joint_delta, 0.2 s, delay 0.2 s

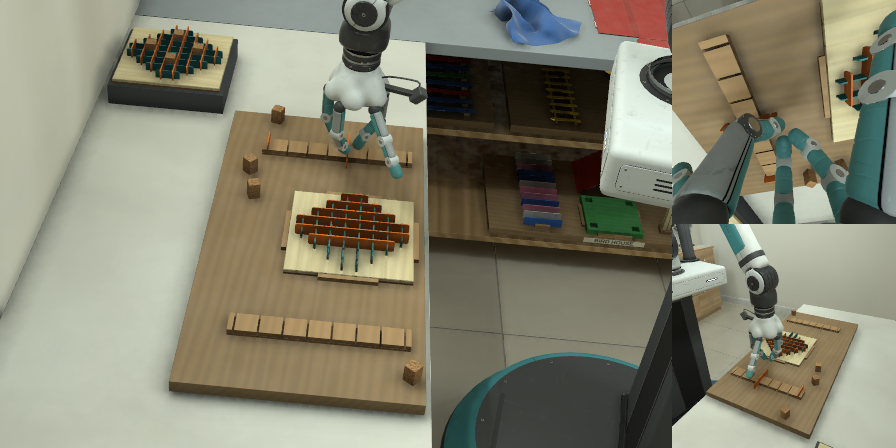R joints -3 35 112 1 31 -30, 552 33 90, 2 1 -100, 84 54 2, 9, tips 0 -12 147, 113 -37 129, 8 10 147, -8 10 147, -113 -37 129. Torso joints 710. Camera 292 1443 1068, 15 -77 -63, -97 -25 7

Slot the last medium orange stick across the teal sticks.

R557548456489509652499i500500500m499500500r500499500l501500501
